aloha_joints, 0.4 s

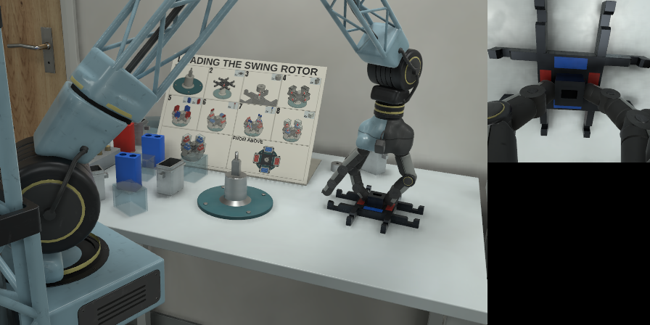R joints 26 34 16 97 -11 50 -114, 725 -179 43, 0 0 -100, -31 95 0, 29, tips 0 -27 176, 30 105 172, 0 26 178, -30 105 172. Torso joints 355. Base. Camera -278 -663 514, 70 61 -36, 67 -74 3
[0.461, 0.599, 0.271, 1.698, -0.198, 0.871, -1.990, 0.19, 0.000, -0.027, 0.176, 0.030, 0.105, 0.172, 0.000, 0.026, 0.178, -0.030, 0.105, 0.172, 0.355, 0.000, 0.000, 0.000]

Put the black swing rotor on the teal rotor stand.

[0.462, 0.592, 0.273, 1.696, -0.196, 0.878, -1.991, 0.09, 0.000, -0.020, 0.174, 0.030, 0.099, 0.174, 0.000, 0.013, 0.174, -0.030, 0.099, 0.174, 0.355, 0.000, 0.000, 0.000]
